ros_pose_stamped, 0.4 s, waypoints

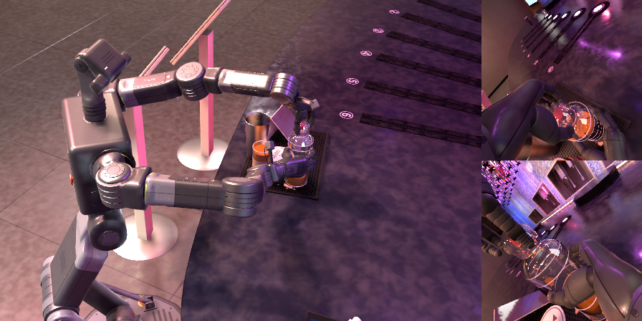R 638 -32 1117, 48 86 -19, 87 -49 0, 64, tips 15 9 124, 21 88 125, 4 88 125, -12 89 122, -27 87 109. L 640 -38 1216, 2 2 -100, -86 -52 -3, 43, tips 15 -17 124, 21 -74 125, 4 -75 125, -12 -71 122, -28 -73 109. Camera -56 -1394 2239, 27 75 -61, 95 -31 3
right_pose: {position: {x: 0.6376, y: -0.0321, z: 1.1169}, orientation: {x: -0.665, y: -0.390, z: -0.550, w: 0.321}}
right_gripper: {position: 0.0644}
right_thumb: {thumb_x: 0.0151, thumb_y: 0.0086, thumb_z: 0.1245}
right_index: {index_x: 0.0210, index_y: 0.0880, index_z: 0.1253}
right_middle: {middle_x: 0.0039, middle_y: 0.0879, middle_z: 0.1250}
right_ring: {ring_x: -0.0125, ring_y: 0.0887, ring_z: 0.1217}
right_little: {little_x: -0.0267, little_y: 0.0867, little_z: 0.1093}
left_pose: {position: {x: 0.6396, y: -0.0383, z: 1.2156}, orientation: {x: -0.871, y: 0.492, z: -0.006, w: 0.013}}
left_gripper: {position: 0.0425}
left_thumb: {thumb_x: 0.0152, thumb_y: -0.0171, thumb_z: 0.1245}
left_index: {index_x: 0.0210, index_y: -0.0745, index_z: 0.1253}
left_middle: {middle_x: 0.0036, middle_y: -0.0747, middle_z: 0.1254}
left_ring: {ring_x: -0.0124, ring_y: -0.0715, ring_z: 0.1219}
left_little: {little_x: -0.0277, little_y: -0.0735, little_z: 0.1088}

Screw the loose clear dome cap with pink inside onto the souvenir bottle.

right_pose: {position: {x: 0.6372, y: -0.0310, z: 1.1171}, orientation: {x: -0.665, y: -0.391, z: -0.550, w: 0.319}}
right_gripper: {position: 0.0497}
right_thumb: {thumb_x: 0.0155, thumb_y: 0.0516, thumb_z: 0.1135}
right_index: {index_x: 0.0211, index_y: 0.0631, index_z: 0.1232}
right_middle: {middle_x: 0.0043, middle_y: 0.0772, middle_z: 0.1235}
right_ring: {ring_x: -0.0108, ring_y: 0.0827, ring_z: 0.1217}
right_little: {little_x: -0.0267, little_y: 0.0836, little_z: 0.1100}
left_pose: {position: {x: 0.6398, y: -0.0379, z: 1.2162}, orientation: {x: -0.780, y: 0.625, z: -0.010, w: 0.011}}
left_gripper: {position: 0.0252}
left_thumb: {thumb_x: 0.0185, thumb_y: -0.0575, thumb_z: 0.1109}
left_index: {index_x: 0.0206, index_y: -0.0512, index_z: 0.1191}
left_middle: {middle_x: 0.0045, middle_y: -0.0604, middle_z: 0.1210}
left_ring: {ring_x: -0.0124, ring_y: -0.0675, ring_z: 0.1219}
left_little: {little_x: -0.0277, little_y: -0.0695, little_z: 0.1088}
